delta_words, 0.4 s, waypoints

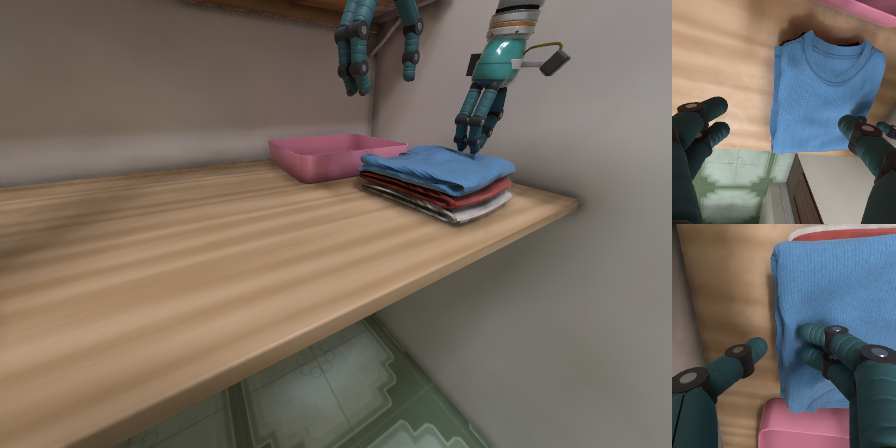R 257 64 445, 0 100 9, -78 6 -62, 27, tips 0 -23 145, 12 22 146, -12 21 146. L 69 -33 378, 13 98 12, 75 -18 64, 93, tips 0 55 146, 12 -54 147, -12 -55 146. Base. Head 2 28. Camera 954, 0 47 88, 100 0 0

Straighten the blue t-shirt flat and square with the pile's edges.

R left 14 up 22 away 18 tipnear 1 tipleft 3 open 1t500499500i500500500m500500500 L right 0 close 1t500500500i500500500m500500501 B500500500 E500500
